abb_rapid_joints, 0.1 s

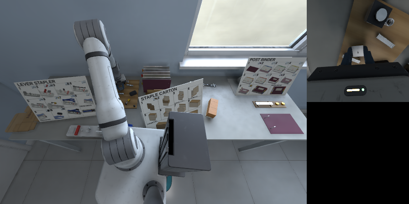R joints 69 51 101 0 28 -10, 253 -504 38, 0 0 -100, -86 -51 0, 29. Torso joints 556. Base. Head -85 58. Camera -70 81 793, 5 -53 -85, -100 -9 0
MoveAbsJ [69.0,50.6,101.5,-0.1,27.9,-9.6], vmax, fine, tool0;
g_MoveTo 29.3;
Set_torso [556.1];
Set_base [0.0,0.0,0.0];
Set_head [-85.0,57.9];

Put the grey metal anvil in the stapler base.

MoveAbsJ [68.2,45.9,107.0,-0.1,27.2,-7.3], vmax, fine, tool0;
g_MoveTo 23.6;
Set_head [-84.9,57.9];
